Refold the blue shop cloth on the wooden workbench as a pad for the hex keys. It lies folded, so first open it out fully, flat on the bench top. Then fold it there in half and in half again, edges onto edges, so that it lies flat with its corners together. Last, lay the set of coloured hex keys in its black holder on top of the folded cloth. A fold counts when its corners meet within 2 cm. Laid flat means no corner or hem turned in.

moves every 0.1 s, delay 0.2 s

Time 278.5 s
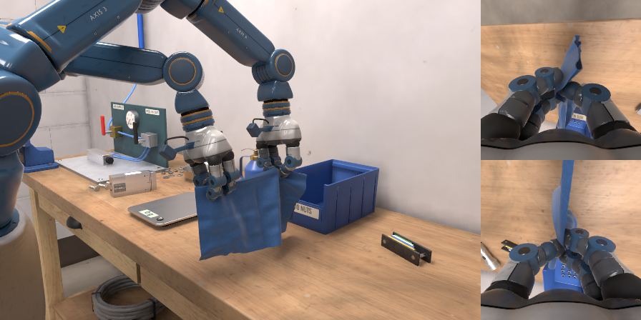C513 R522559453508598484433518572000t500492610i516508613m484508613e460468427 L489560422525596489434526570000t500507611i517494614m483493614e399501420

hold
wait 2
R503503504 L502504503
R506507509500500499500 L505508507499501499500
R507510513499500498500 L507512510
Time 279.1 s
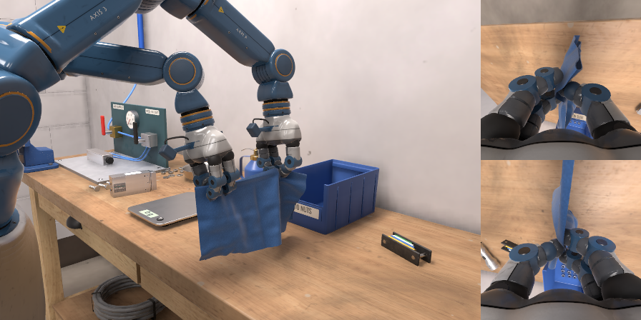C513 R522559453508598484433518572000t500492610i516508613m484508613e460469428 L489560423525596489434526570000t500507611i517494614m483493614e399502419

R505511515498500497500 L505513513499500499500
R498510516496500494500 L498512515497500498500
R490508517494499492500 L491509516495500497500
R484507518492499492500 L485508517495500496500
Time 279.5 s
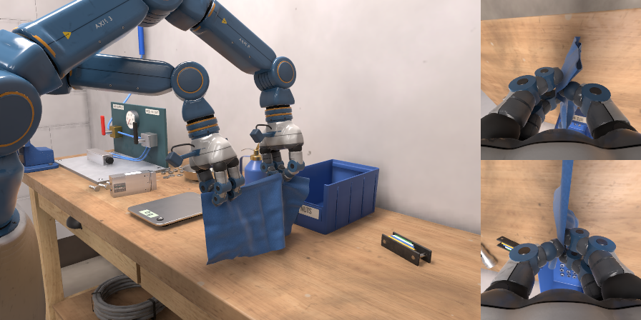C513 R525564459512597481433522571000t500492610i516509613m484508613e459475434 L492566428527595486435528570000t500507611i517494614m482493614e401510418

R483508518492500493500 L483509517495501496500
R482512517495500495500 L482512517495501497500
R481516516497500497500 L481515516496501499500
R480518516498500498500 L480516516497501499500e481508523
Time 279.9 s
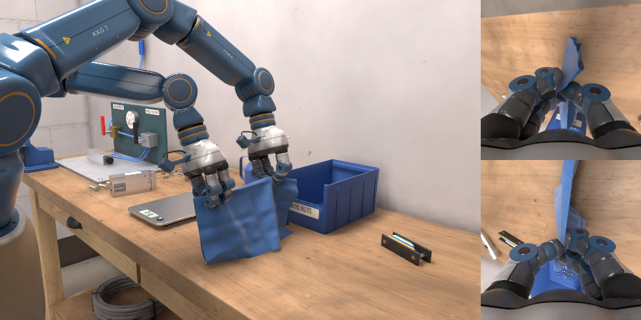C513 R518568467523593471436537567000t500492610i516509613m484508613e451480443 L485570436532592479437537568000t500507611i517494614m482493614e392509431

R479519517498500498500 L479518517497500499500e481511522
R479520517 L480520516497500500500
R480521515499500499500 L480521515498501501500
R480521513 L480521513
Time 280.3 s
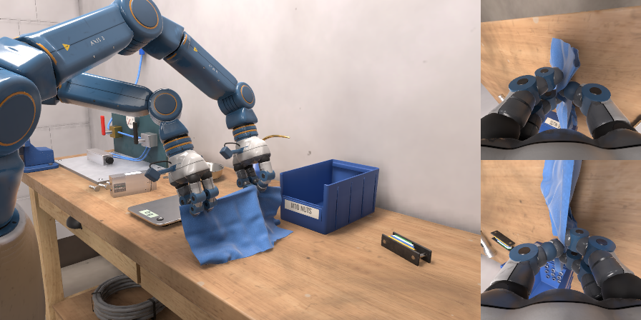C513 R509577475526591467437541566000t500492610i516508613m484508613e445488449 L476578443533591474438542566000t500507611i517494614m482493614e384513440

R480522512 L480522513
R482519512 L481520512
R485517510 L483518510499500501500
R488515507 L486514508
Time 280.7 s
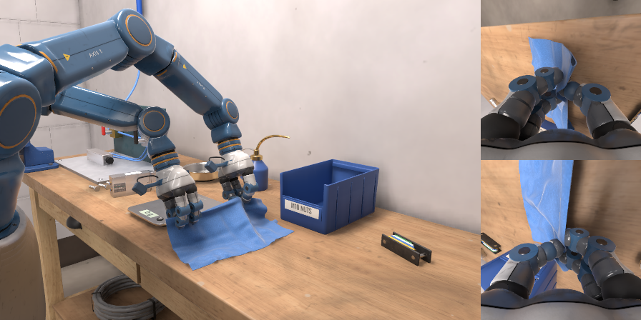C513 R500586481527591467438542566000t500492610i516508613m484508613e441494453 L468588450532591472438542566000t500507611i517494614m482493614e378517446

R490512506 L489512506
R491510504 L491509504
R493508503 L493507503
R497504502 L496504502
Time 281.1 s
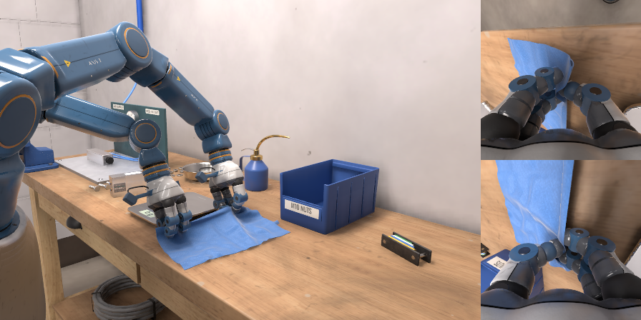C513 R495593484526591467438542566000t500492610i516508613m484508613e439499455 L462594453531591471438542566000t500507611i517494614m482493614e374520449

hold
hold
R502494497501500500500 L502493497500501500500
R505487495502500500500 L504487495
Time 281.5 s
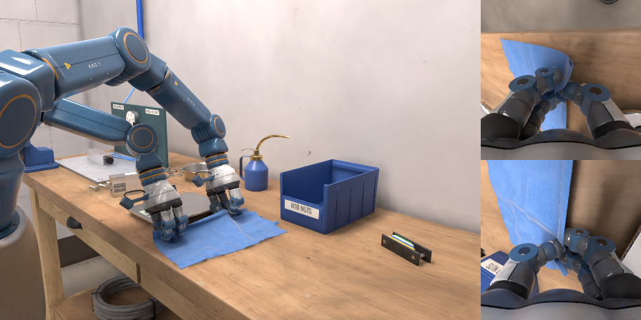C513 R493594485526591467438542566000t500492610i516508613m484508613e439500455 L461596454531591471438542566000t500507611i517494614m482493614e374520449

R507480493503500499500 L506481493501500499500
R509476491503500499500 L508476491501500499500
R510472489503500499500 L510471490501501499500
R512470488504499499500 L512470487
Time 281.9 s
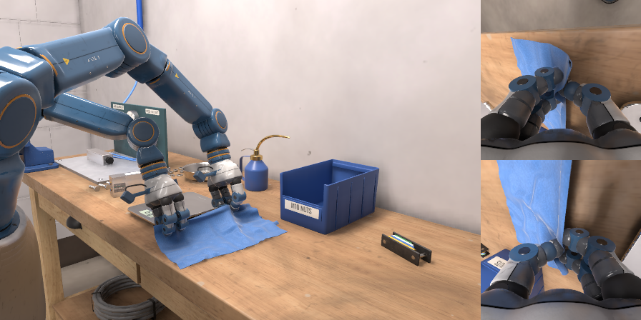C513 R496588483527591470438541567000t500492610i516508613m484508613e439491452 L463589452532590472439542567000t500507611i517494614m482493614e374515449

R516471485503499500500 L516472484501501499500
R519474481502500501500 L519475481501501498500
R522477480 L520477480501500498500
R522478480501500502500 L521478480501500498500
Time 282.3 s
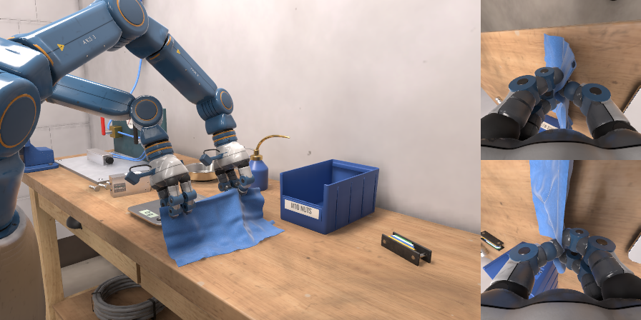C513 R502575477528593475437537569000t500492610i516508613m484508613e442479446 L469576446533590473441542568000t500507611i517494614m482493614e378507445

R521480480502500502500 L521479480501500498500
R521483480 L520483480501500498500
R521489480501500501500 L520489480501500498500
R520495480 L520495480500500498500
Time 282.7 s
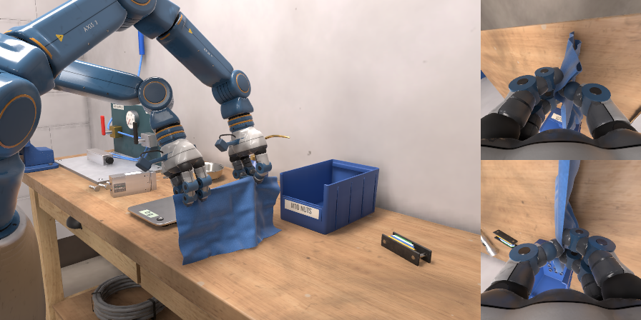C513 R511566468526594477437534570000t500492610i516508613m484508613e448472438 L478567437536590474442543569000t500507611i517494614m482493614e384503439

R520498480501500501500 L520498480500500498500
R520499480e511500493 L520499480500500498500
R520499480 L520499479500500498500
R520500481501500501500 L519499480500500498500
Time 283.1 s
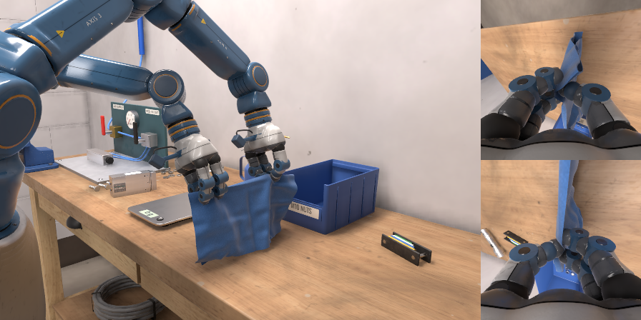C513 R520564459524595479436532570000t500492610i516508613m484508613e454470434 L487565428538589474443544569000t500507611i517494614m482493614e392505431

R519500481 L518499481
R517499483 L517499483500500499500
R513499487 L512500487500500499500
R509499492 L508500491500500499500
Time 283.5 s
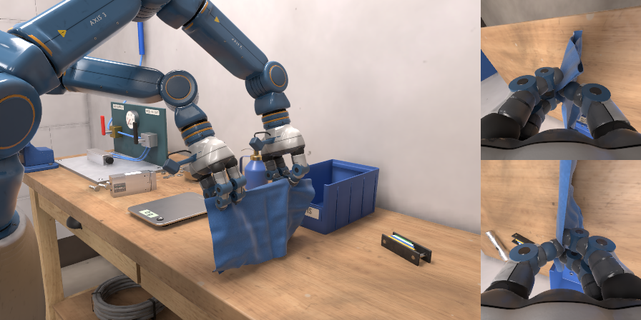C513 R529564450523595480436531570000t500492610i516508613m484508613e459471430 L496564419540588474444546569000t500507611i517494614m482493614e399508422

R504499497 L504500496
R501500499
hold
hold
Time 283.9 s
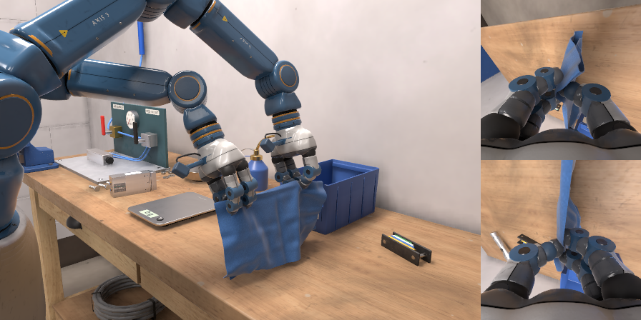C513 R532564447524595480436531570000t500492610i516508613m484508613e461471429 L499565416541588474445546569000t500507611i517494614m482493614e400509419

hold
L500499499
hold
hold
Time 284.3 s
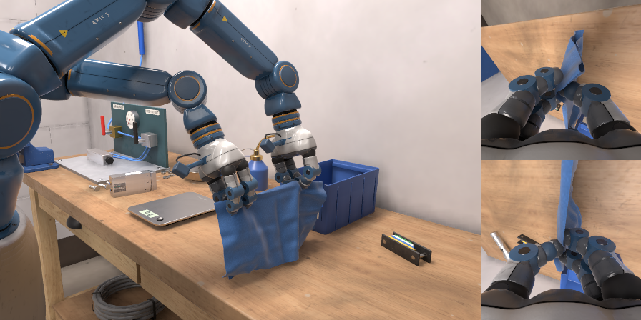C513 R532564447524595480436531570000t500492610i516508613m484508613e461471429 L499564416541588474444546569000t500507611i517494614m482493614e400509419

hold
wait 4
R495502505500500501500 L495502505
R491504510 L491504510
R488505513 L488506513500499501500
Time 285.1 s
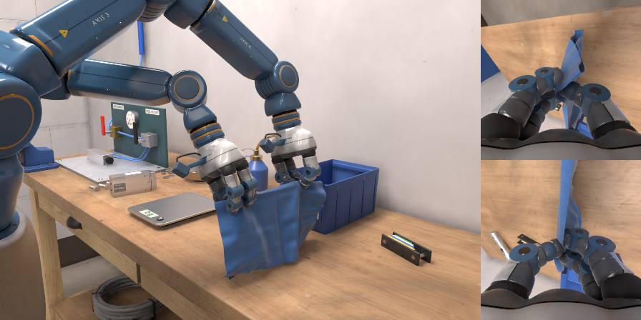C513 R531564448523595480436531570000t500492610i516508613m484508613e461471429 L498565417541588474444546569000t500507611i517494614m482493614e400509420

R486507514499500501500 L486507514499499502500
R485508515498500500500 L485508514499500502500
R485509516 L485509515500500502500
R485510516499499499500 L485509516500500502500
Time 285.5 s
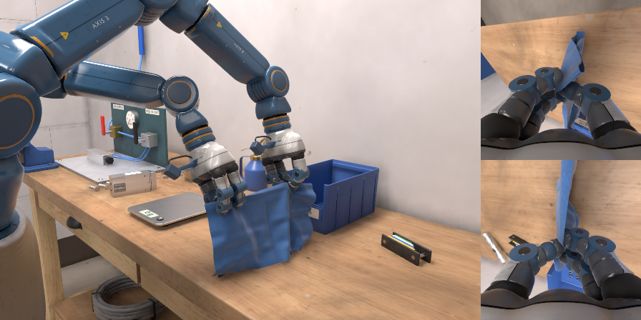C513 R526568454523595478436531570000t500492610i516508613m484508613e458473433 L492568423539588474443545568000t500507611i517494614m482493614e395508427

R485510515499500499500 L484509516499500503500e489505513
R484508516498500498500 L483508516499500503500e489505514
R482507518498500498500 L483508517499500502500
R481506519498500498500 L482507518499500502500
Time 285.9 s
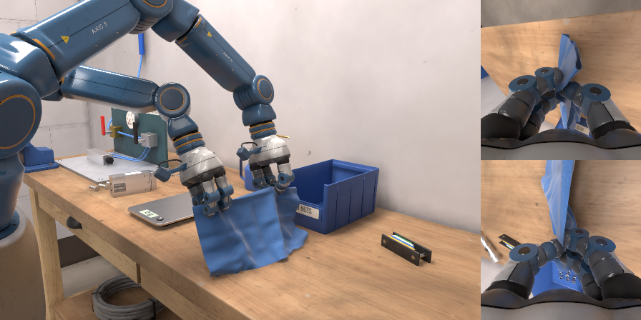C513 R519572461525594476436534569000t500492610i516508613m484508613e453476439 L485572430536589473441544568000t500507611i517494614m482493614e391509433

R481506519497500497500 L480508518499500503500
R480509519497500497500 L480510519499500503500
R479512519498500498500 L480513518
R480515519498500499500 L481516517499500501500
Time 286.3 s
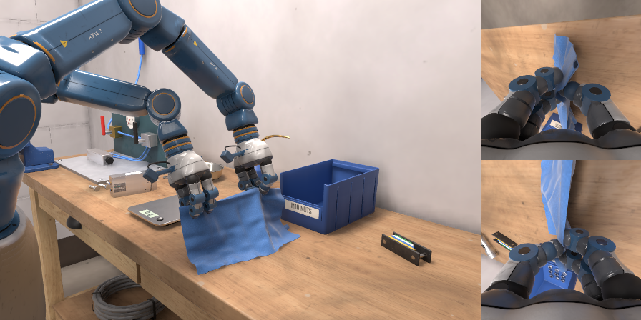C513 R510575470528592472438540567000t500492610i516508613m484508613e446481445 L477576439533590472440543567000t500507611i517494614m482493614e385510439

R481517518499500499500 L482518517
R483518516e487518513 L482519516499500501500
R484518515e489518511 L483519515
R486517513 L486517513500500501500
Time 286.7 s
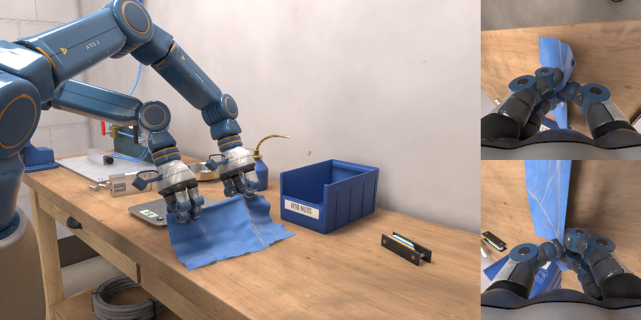C513 R502583478530591470438542567000t500492610i516508613m484508613e440488451 L469584447532590471439543567000t500507611i517494614m482493614e379514445

R489516510 L488515510500500501500
R491514508 L491514508
R492514507 L492514507
R494512506 L494512506
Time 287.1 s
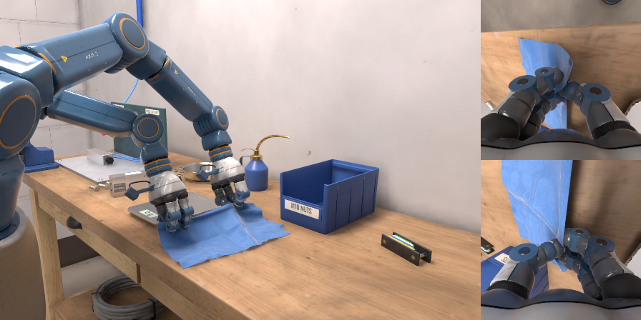C513 R496590483530591470438542567000t500492610i516508613m484508613e438495454 L463591452531590470439543566000t500507611i517494614m482493614e376518447

R496510504 L495509504
R498505502 L497505501
R499501500
L500500499
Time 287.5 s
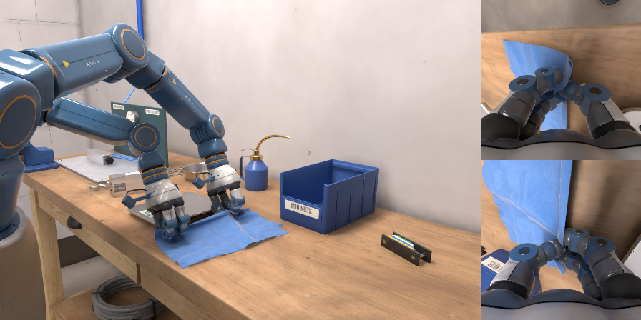C513 R494595485530591471438542567000t500492610i516508613m484508613e437499455 L461596454531590470439543566000t500507611i517494614m482493614e375521448

hold
Rt500503499 Li498504498
R500498500t500499501i499500500m501500500 L499498500t500499499i498500500m502501499
R499497500t500493504i499505503m501506503 L499497500t500505502i498495502m502496501
R499496501t500484505i499514504m501515504 L499496501t500515504i498486503m502487503
R499495501t500484504i499514503 L499495501t500518504i498484503m502484503
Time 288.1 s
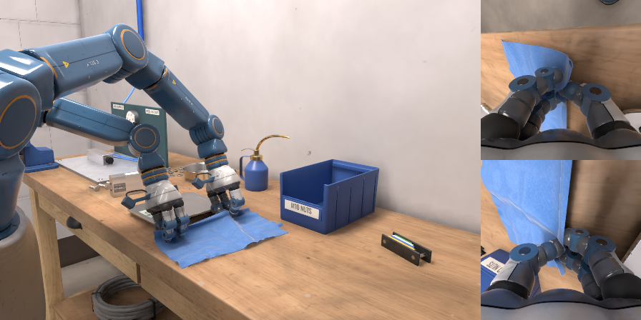C513 R494594486530591471438542567000t500492611i516509614m484508614e437498455 L461595454531590470439543566000t500508612i517494614m482492614e375520448

L499496501t500513503i499486503
Rt500495501 Li499492501m501493501
hold
hold
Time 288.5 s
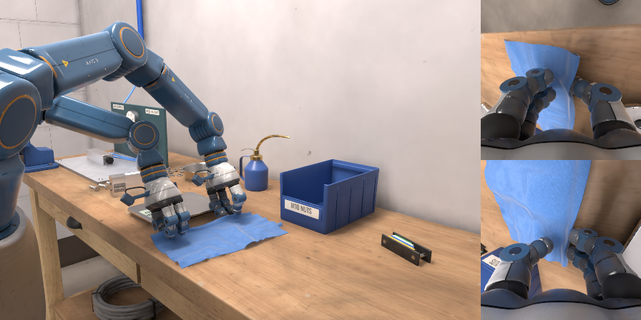C513 R494593486530591471438542567022t500477615i515521617m485521617e437497455 L461594455531590470439543566021t500523616i515479617m485479617e374519449

hold
R497492502t500497500i500503500m500503499 L499495501t500503500i500497500m500497500
R497484503 L497490502
R503481500502500502500t500492500i500508500m500508500 L495487502t500502500
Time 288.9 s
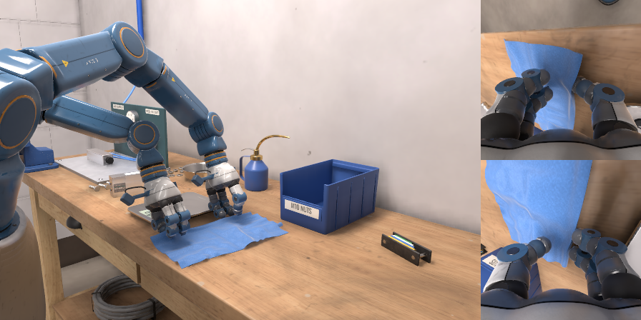C513 R493592486530591471438542567026t500475616i515524617m485523617e437497455 L461593455531590470439543566026t500525616i515477617m485477617e374519449

R511481495505500505500t500491500i500508500m500509500 L495486500
R522483489507500508500t500493500 L494485496502500503500
R531486484509500511500 L493486491505500506500
R533490482510500511500 L492485485506500507500e498476498
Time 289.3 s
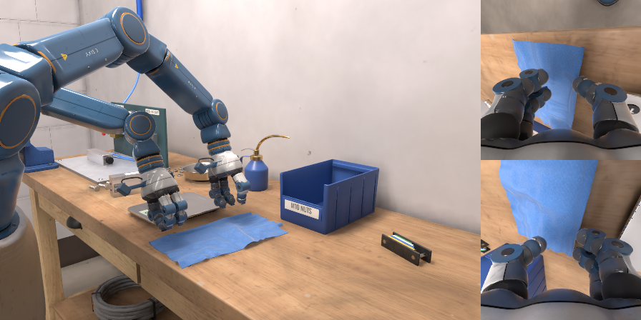C513 R498584485523594477436533569041t500467616i515531617m485531617e443488450 L458587455529591471438541567030t500527616i515475617m485475617e372513450

R531494481510500510500 L491485481506500507500
R529498481509500509500 L491487482506500507500
R528501481509500508500 L492489485505500507500
R524502485508500507500 L495491489504500505500
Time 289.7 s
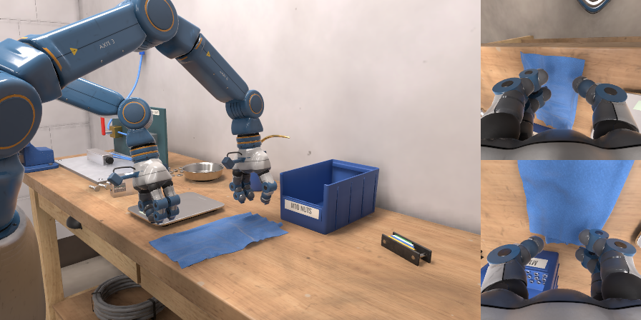C513 R512581476508599491432512572045t500466616i515532617m485533617e459484439 L454581448520596481434527570030t500527616i515474617m485475617e372502449

R517501489505500505500 L496494492503500503500
R508500494503500502500 L497497496
R501499499501500501500
hold
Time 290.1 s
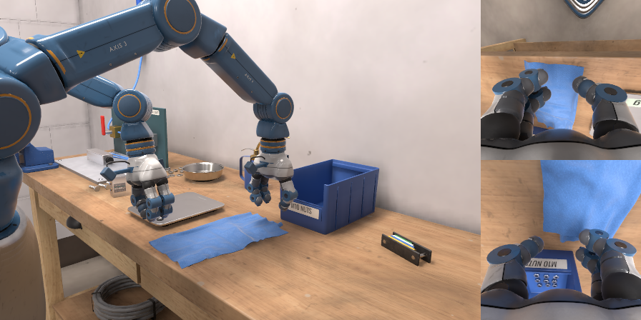C513 R520582471501600500432500573045t500465616i515533617m485533617e468485432 L452578444514598485433521571030t500527616i515474617m485475617e373497446

R500500499
hold
hold
hold
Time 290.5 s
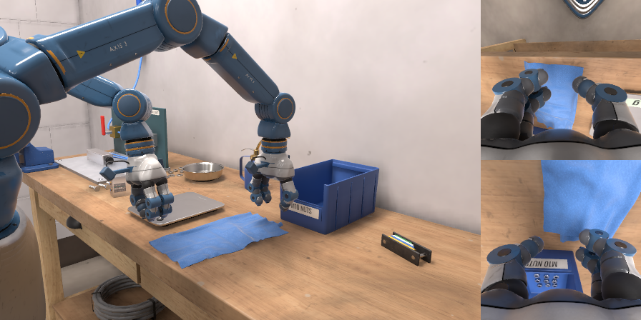C513 R520582471500600500432500573045t500465616i515533617m485533617e468485432 L452578444514598485433521571030t500527616i515474617m485475617e373497446

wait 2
R500501498500495500500t500494500i500506500m500506500
R499502497500490500500i500507500m500507500
R499502496501486500500
R498503495501483500500t500497500
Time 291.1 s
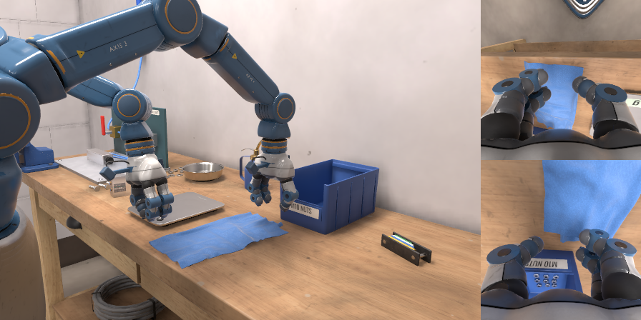C513 R520582471500600500428500569050t500463616i515535617m485535617e469485431 L452578444514598485433521571030t500527616i515474617m485475617e373497447

R498503495500482500500
R498503495500481500500e501499498
R499504495501481500500
R499504496501482500500
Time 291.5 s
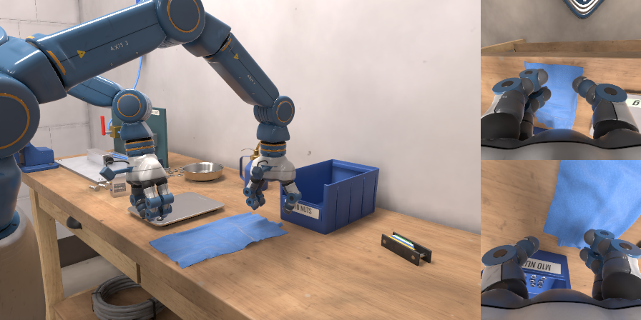C513 R519583469500600500412500548058t500459616i515539617m485539617e470484430 L452578444514598485433521571030t500527616i515474617m485475617e373497447

R499503495500482500500
R498503495500482500500
R498503495501482500500
R498503495501482501500
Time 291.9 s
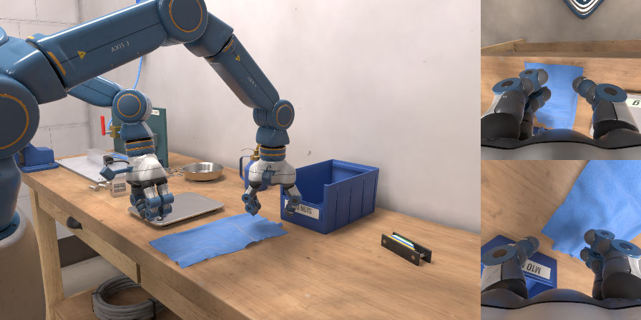C513 R518585467500600501402499521058t500459616i515539617m485540617e471483427 L452578444514598485433521571030t500527616i515474617m485475617e373497446

R499504495500482501500
R499504496501482500500
R498503495501482500500
R498503495500482500500
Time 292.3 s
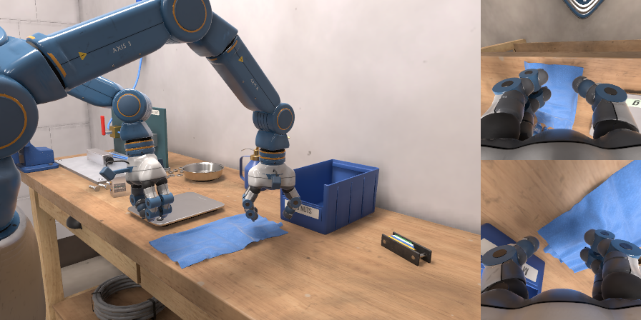C513 R518587465498600501400498493058t500459616i515539617m485540617e474483424 L452578444514598485433521571030t500527616i515474617m485475617e373497446

R499503495500482500500
R499504495501482500500
R498503495501482500500e508500491
R498504495500483500500e509502489
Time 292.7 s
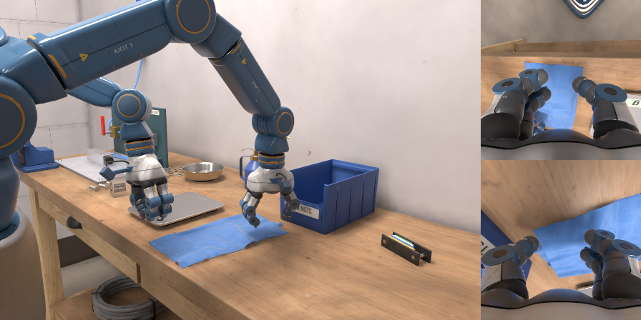C513 R517589463498600502406499465058t500459616i515539617m485540617e476483422 L452578444514598485433521571030t500527616i515474617m485475617e373497446

R499506497500488500500e508505492
R499509498500493501500
R500510499
R500511499
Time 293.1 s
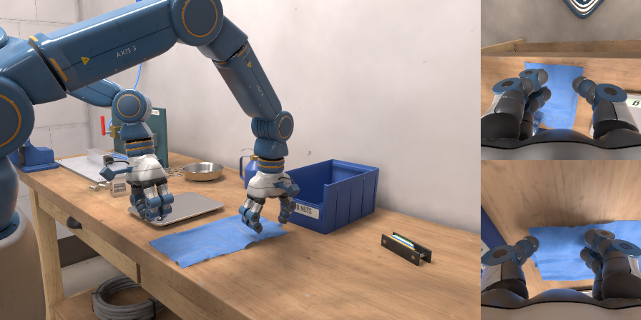C513 R516591461497600502416499445058t500459616i515539617m485540617e479485419 L452578444514598485433521571030t500527616i515474617m485475617e373497447

hold
R500502500
hold
hold
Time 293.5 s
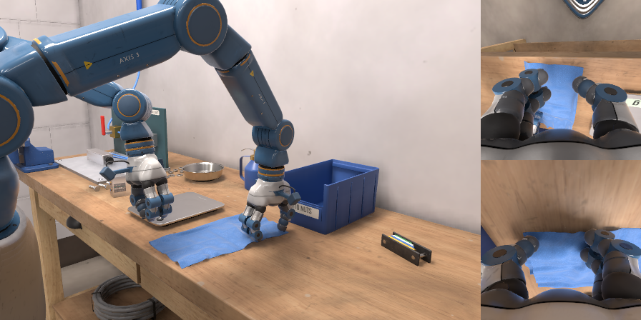C513 R516595461497600502417498444058t500459616i515539617m485540617e480487419 L452578444514598485433521571030t500527616i515474617m485475617e373497447

hold
R500501499
hold
R500502500
R500503500
R500503500
